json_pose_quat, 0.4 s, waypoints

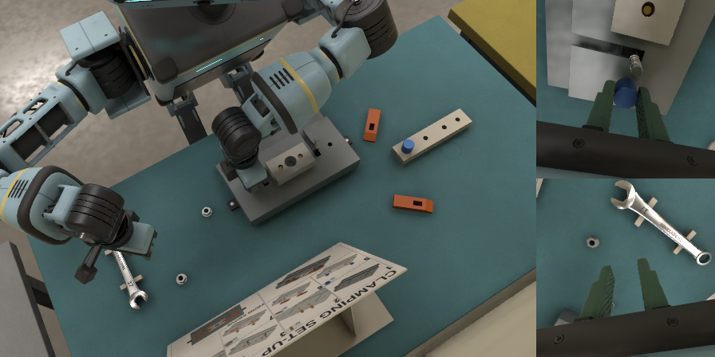R 461 -368 131, 0 0 -100, -67 -74 0, 28. L 417 -102 71, 0 0 -100, 100 0 0, 25. Base. Camera 850 -239 1002, -40 17 -90, 51 86 -6
{"right": {"position": [0.461, -0.368, 0.131], "rotation": [0.002, -0.932, 0.361, -0.002], "gripper": 0.028}, "left": {"position": [0.417, -0.102, 0.071], "rotation": [0.001, 0.707, 0.708, 0.002], "gripper": 0.025}, "base": [0.000, 0.000, 0.000]}

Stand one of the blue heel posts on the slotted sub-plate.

{"right": {"position": [0.460, -0.368, 0.131]}, "left": {"position": [0.417, -0.102, 0.058], "rotation": [0.001, 0.706, 0.708, 0.002], "gripper": 0.021}}
